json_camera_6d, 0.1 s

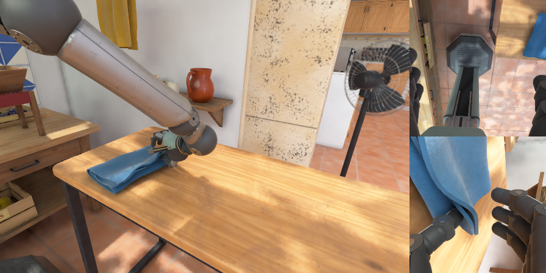R -140 43 722, -57 15 81, -27 -96 -2, 32, tips 0 -26 145, 23 24 146, 0 24 146, -23 24 147. L -499 -483 716, -3 92 39, 85 22 -47, 126, tips 0 76 145, 23 -74 147, 0 -74 147, -23 -74 147. Camera 1154, 2 -92 -39
{"right": {"position": [-0.140, 0.043, 0.722], "rotation": [-0.778, 0.230, -0.585, -0.273, -0.962, -0.016], "gripper": 0.032, "thumb": [0.000, -0.026, 0.145], "index": [0.023, 0.024, 0.146], "middle": [0.000, 0.024, 0.146], "ring": [-0.023, 0.024, 0.147]}, "left": {"position": [-0.499, -0.483, 0.716], "rotation": [0.519, -0.320, 0.793, 0.855, 0.224, -0.469], "gripper": 0.126, "thumb": [0.000, 0.076, 0.145], "index": [0.023, -0.074, 0.147], "middle": [0.000, -0.074, 0.147], "ring": [-0.023, -0.074, 0.147]}}

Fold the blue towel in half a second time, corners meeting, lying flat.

{"right": {"position": [-0.139, 0.046, 0.721], "rotation": [-0.778, 0.230, -0.584, -0.273, -0.962, -0.015], "gripper": 0.025, "thumb": [0.000, -0.022, 0.145], "index": [0.023, 0.021, 0.146], "middle": [0.000, 0.021, 0.146], "ring": [-0.023, 0.019, 0.147]}, "left": {"position": [-0.499, -0.483, 0.715], "rotation": [0.519, -0.321, 0.792, 0.855, 0.223, -0.469], "gripper": 0.126, "thumb": [0.000, 0.076, 0.145], "index": [0.023, -0.074, 0.147], "middle": [0.000, -0.074, 0.147], "ring": [-0.023, -0.074, 0.147]}}
